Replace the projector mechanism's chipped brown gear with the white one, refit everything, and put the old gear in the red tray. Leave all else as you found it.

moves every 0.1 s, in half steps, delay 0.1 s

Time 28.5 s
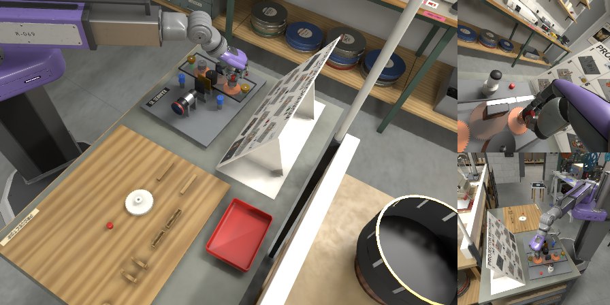C556 R515690455499600500598501519007t515536621i523559622m506558621r491531575l483531567e464638444

Rt504525488i498488496m499491496r500499496l501500496
R502496500i498488496m500492497r500499496l501499496
R502494500r500499496l501499496
R502492500r500499496l501500496
R502490498
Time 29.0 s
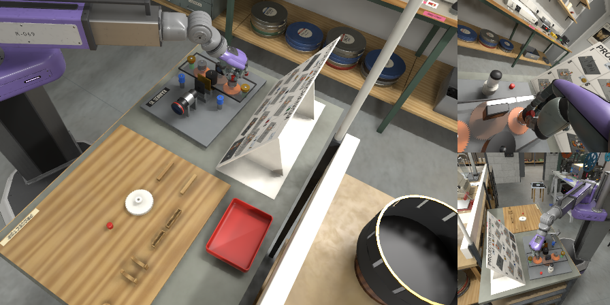C556 R516690455499600500598501519006t515537621i523558622m505556621r492530571l483530561e464638444

R502488498500500498500r500499496l500500498
Rt503520491i498491497m500494497r500500497l500500499
Rt501507497i499497499m500498499r500501500l500500501
Rt499500500i500499500m500501500r500500502
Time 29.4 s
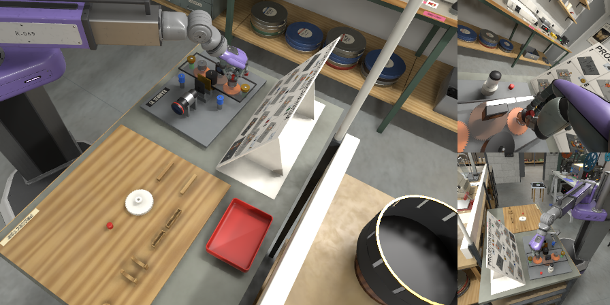C556 R516689455500600500598500519006t515536621i523558622m506556621r492529567l483531557e464638444

R500494500t500501500i500499500m500499500r500500502
Rm500499500
R498492500
R498490500
